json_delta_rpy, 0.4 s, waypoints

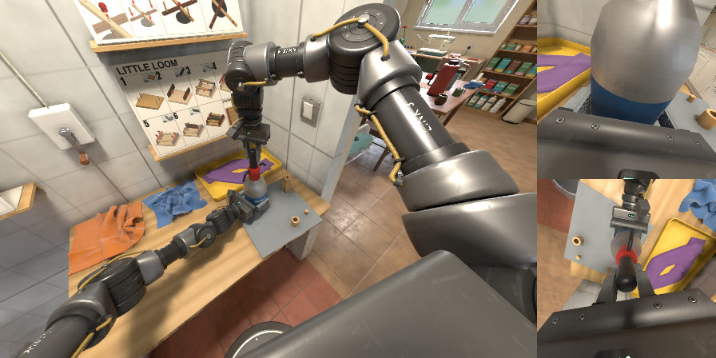R 609 -165 285, 1 0 -100, 64 77 1, 29. L 615 -175 65, 46 -87 -17, -89 -46 0, 92. Base. Head -22 45. Camera 125 -30 668, 66 -26 -70, -37 -93 0

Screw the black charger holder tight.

{"right": {"position": {"x": 0.7, "y": 0.3, "z": -2.3}, "rotation": {"roll": -0.1, "pitch": 0.4, "yaw": -18.3}, "grip": 0.22}, "left": {"position": {"x": 1.0, "y": -0.1, "z": -1.1}, "rotation": {"roll": 0.1, "pitch": 0.3, "yaw": 0.1}, "grip": 0.73}, "head": {"pan": -0.1, "tilt": 0.0}}
